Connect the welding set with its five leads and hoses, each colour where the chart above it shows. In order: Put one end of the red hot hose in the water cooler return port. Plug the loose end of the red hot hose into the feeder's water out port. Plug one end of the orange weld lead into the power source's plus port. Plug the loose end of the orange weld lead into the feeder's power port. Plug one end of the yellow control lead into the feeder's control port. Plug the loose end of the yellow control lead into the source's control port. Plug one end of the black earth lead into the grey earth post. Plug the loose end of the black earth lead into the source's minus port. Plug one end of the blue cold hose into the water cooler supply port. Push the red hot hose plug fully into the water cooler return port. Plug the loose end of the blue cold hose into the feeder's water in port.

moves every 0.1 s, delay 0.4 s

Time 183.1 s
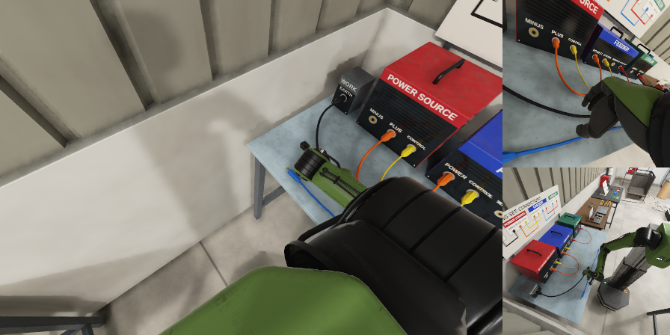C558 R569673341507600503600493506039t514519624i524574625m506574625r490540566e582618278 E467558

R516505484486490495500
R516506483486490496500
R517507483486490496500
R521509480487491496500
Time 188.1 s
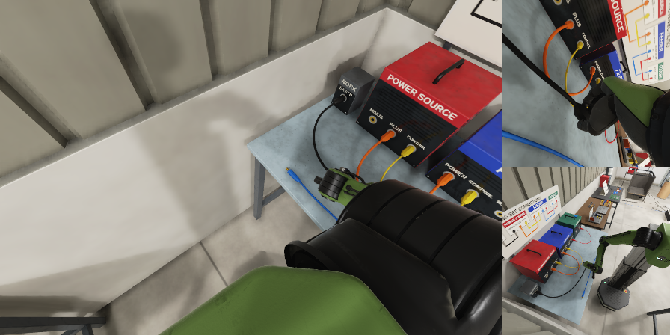C558 R592673322536585462586485549021t516528624i523564625m507563625r490543556e595607272 E467558

B518499474
B509500487
R501499497 B511500487
B522499475
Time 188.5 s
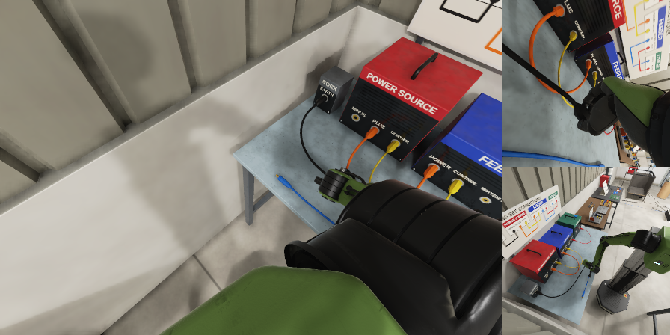C559 R593673322537585463586485549021t515528624i523564625m507563625r490543556e596607271 E467558

B534498459
R498501504 B545498447
B554497439
R500500500500501500500 B560496431
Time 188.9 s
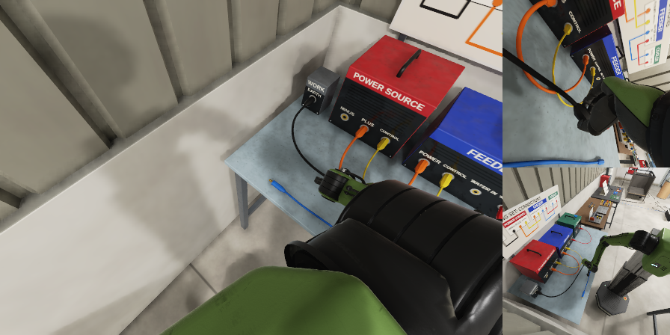C558 R592673323536585463586485549021t515528624i523564625m507563625r490543556e595607273 E467558

B563495426
B563495426
B561496429
B557496435
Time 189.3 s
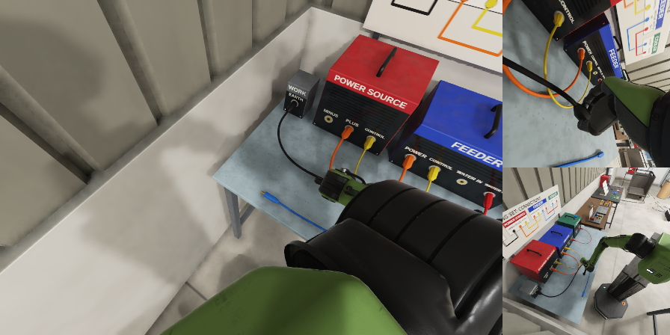C558 R593673322536585463586485549021t515528624i523564625m507563625r490543556e596607272 E467558

B550497443
B541498453
B530498466
B518499479
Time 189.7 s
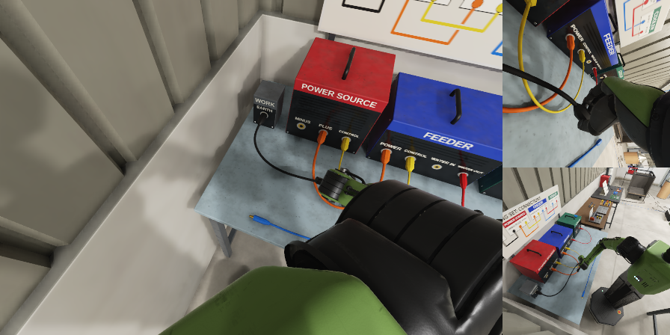C558 R593673322536585462586485549021t515528624i523564625m507563625r490543556e596607272 E467558

R500499499
hold
hold
hold
